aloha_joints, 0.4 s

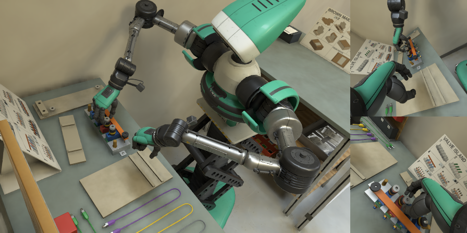R joints 113 61 -115 120 64 -50 49, 493 -161 950, 0 0 -100, 93 36 0, 27, tips 15 26 124, 24 68 126, 6 68 125, -10 40 66, -21 39 60. L joints 116 57 -109 114 114 -49 -25, 446 92 1012, 1 -1 -100, -28 96 -1, 34, tips 15 -23 124, 23 -71 125, 6 -71 125, -10 -40 66, -21 -39 60. Torso joints 261. Base. Camera 800 638 1801, -46 -57 -68, -85 50 16
[2.031, 0.989, -1.897, 1.989, 1.990, -0.850, -0.438, 0.35, 0.015, -0.023, 0.124, 0.023, -0.071, 0.125, 0.006, -0.071, 0.125, -0.010, -0.040, 0.066, -0.021, -0.039, 0.060, 1.969, 1.070, -2.000, 2.098, 1.121, -0.868, 0.854, 0.28, 0.015, 0.026, 0.124, 0.024, 0.068, 0.126, 0.006, 0.068, 0.125, -0.010, 0.040, 0.066, -0.021, 0.039, 0.060, 0.261, 0.000, 0.000, 0.000]

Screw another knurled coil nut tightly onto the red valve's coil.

[2.033, 0.990, -1.896, 1.990, 1.991, -0.851, -0.438, 0.35, 0.015, -0.022, 0.124, 0.023, -0.071, 0.125, 0.006, -0.071, 0.125, -0.010, -0.040, 0.066, -0.022, -0.039, 0.059, 1.982, 1.021, -2.007, 2.132, 1.010, -1.002, 1.158, 0.14, 0.015, 0.032, 0.124, 0.024, 0.062, 0.126, 0.006, 0.060, 0.125, -0.010, 0.040, 0.065, -0.021, 0.039, 0.060, 0.260, 0.000, 0.000, 0.000]
